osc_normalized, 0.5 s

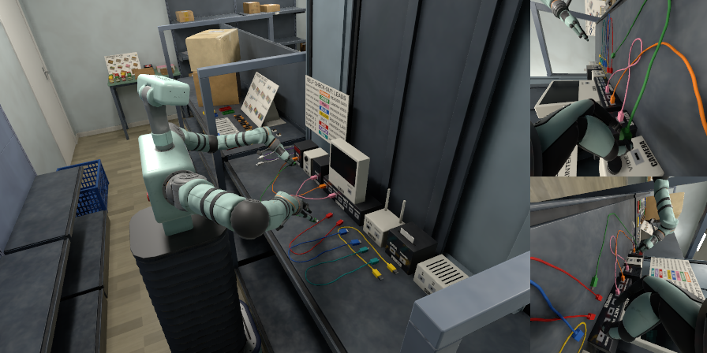R 438 -258 116, 67 -17 -72, 25 97 0, 18, tips 13 18 104, 13 60 105, 5 36 63. L 560 161 85, 63 7 -77, -10 99 0, 5, tips 13 -26 104, 13 -49 106, 6 -37 53. Base. Camera -10 -1087 882, 27 80 -53, 93 -36 -7

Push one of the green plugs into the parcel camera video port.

[0.000, 0.000, 0.000, 0.000, 0.000, 0.000, 0.56, 0.000, 0.000, 0.000, 0.000, 0.000, 0.000, 0.000, 0.000, 0.000, 0.106, 0.020, -0.059, -0.010, -0.004, -0.118, 1.00, -0.005, 0.027, 0.010, -0.006, -0.031, 0.018, 0.000, 0.000, 0.000, 0.000, 0.000, 0.000]
